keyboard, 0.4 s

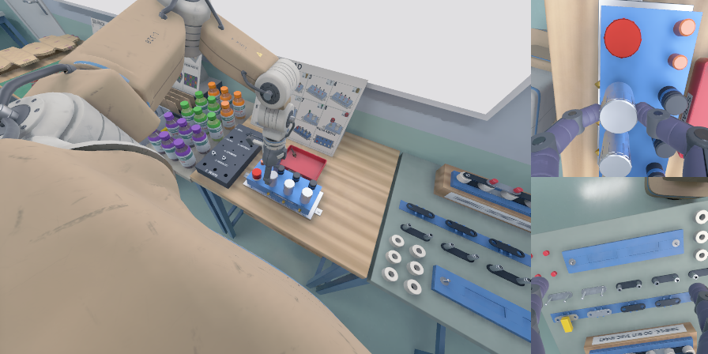R 613 300 -60, 0 100 0, -72 0 70, 126, tips 0 -74 146, 0 74 147. L 23 507 360, 0 100 0, 43 1 90, 26, tips 0 21 145, 0 -22 146. Base. Head 44 55. Camera 575, 0 82 57, 100 0 0

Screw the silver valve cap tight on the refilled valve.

L> e44 x15
